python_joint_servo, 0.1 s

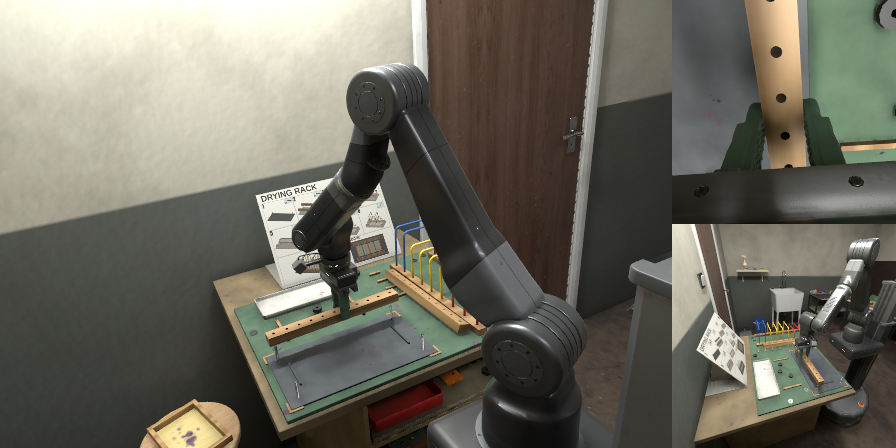R joints -22 41 92 0 47 112, 524 120 88, 0 0 -100, 100 1 0, 28. Torso joints 459. Base. Camera -362 469 690, 86 -35 -37, -41 -91 -10
arm.servo_j([-0.389, 0.721, 1.607, -0.004, 0.816, 1.954])
arm.gripper.move(0.028)
torso.move(0.459)
base.move(0.000, 0.000, 0.000)

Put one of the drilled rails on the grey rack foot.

arm.servo_j([-0.392, 0.734, 1.609, -0.005, 0.801, 1.966])
arm.gripper.move(0.000)
